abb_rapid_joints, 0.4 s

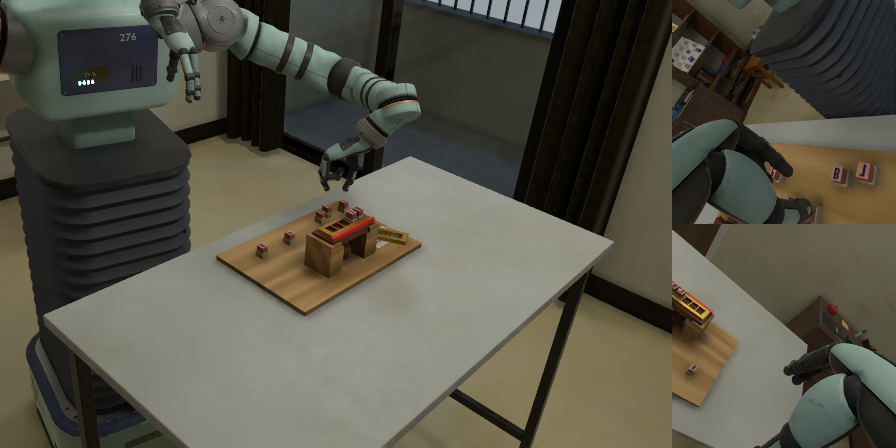R joints 131 35 -74 122 -130 116 -102, 339 50 1092, 0 0 -100, 100 0 0, 81, tips 13 -10 103, 18 89 104, 3 89 105. L joints 38 65 -17 93 151 -124 -42, 435 327 885, 0 -2 -100, 40 92 -1, 14, tips 12 -21 104, 13 -58 105, 5 -37 62. Torso joints 205. Camera 1392 -399 1489, -69 53 -50, 57 82 9
T_ROB_R: MoveAbsJ [130.9,34.7,-73.8,122.4,-129.6,115.6,-102.1], vmax, fine, tool0;
T_ROB_R: g_MoveTo 80.6;
T_ROB_R: Set_thumb [12.6,-10.2,103.3];
T_ROB_R: Set_index [17.8,89.0,104.3];
T_ROB_R: Set_middle [3.4,89.5,105.3];
T_ROB_L: MoveAbsJ [37.9,64.6,-17.1,92.9,150.7,-124.3,-41.6], vmax, fine, tool0;
T_ROB_L: g_MoveTo 13.6;
T_ROB_L: Set_thumb [12.2,-21.2,104.2];
T_ROB_L: Set_index [13.0,-58.1,105.1];
T_ROB_L: Set_middle [5.4,-36.7,62.3];
Set_torso [205.3];

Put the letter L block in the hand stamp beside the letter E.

T_ROB_L: MoveAbsJ [47.8,68.8,-37.2,93.4,162.2,-139.3,-62.4], vmax, fine, tool0;
T_ROB_L: g_MoveTo 13.8;
T_ROB_L: Set_thumb [12.4,-21.8,104.2];
T_ROB_L: Set_index [13.0,-57.9,105.1];
T_ROB_L: Set_middle [5.2,-36.9,62.0];
